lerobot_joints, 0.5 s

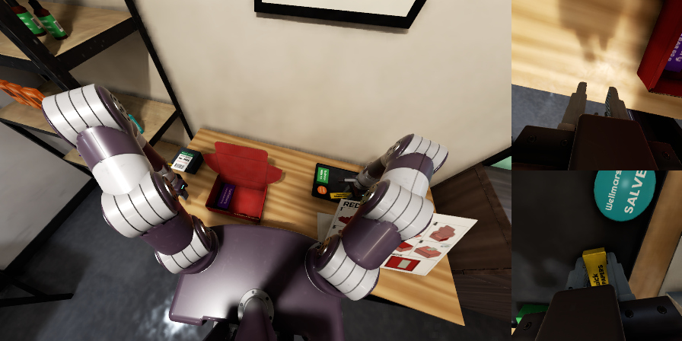R joints 32 48 28 82 0 22 50, 414 -407 18, 0 0 -100, -99 -14 0, 29. L joints 40 18 26 126 -1 11 -46, 268 363 129, 0 1 -100, -12 -99 -1, 30. Torso joints 745. Base. Camera 11 8 807, 53 7 -85, 12 -99 0
{"right_j1.pos": 31.8, "right_j2.pos": 47.9, "right_j3.pos": 28.2, "right_j4.pos": 81.7, "right_j5.pos": 0.4, "right_j6.pos": 22.4, "right_j7.pos": 50.0, "right_grip.pos": 31, "left_j1.pos": 40.2, "left_j2.pos": 17.8, "left_j3.pos": 25.6, "left_j4.pos": 125.5, "left_j5.pos": -0.5, "left_j6.pos": 10.6, "left_j7.pos": -46.5, "left_grip.pos": 31, "t1.pos": 745.5, "forward.pos": 0.0, "left.pos": 0.0, "turn_left.pos": 0.0}

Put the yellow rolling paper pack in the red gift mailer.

{"right_j1.pos": 31.4, "right_j2.pos": 41.2, "right_j3.pos": 27.4, "right_j4.pos": 85.8, "right_j5.pos": 0.3, "right_j6.pos": 25.6, "right_j7.pos": 50.2, "right_grip.pos": 24, "left_j1.pos": 40.3, "left_j2.pos": 17.8, "left_j3.pos": 25.6, "left_j4.pos": 125.6, "left_j5.pos": -0.4, "left_j6.pos": 10.5, "left_j7.pos": -46.8, "left_grip.pos": 32, "t1.pos": 745.6, "forward.pos": 0.2, "left.pos": -0.2, "turn_left.pos": 0.0}
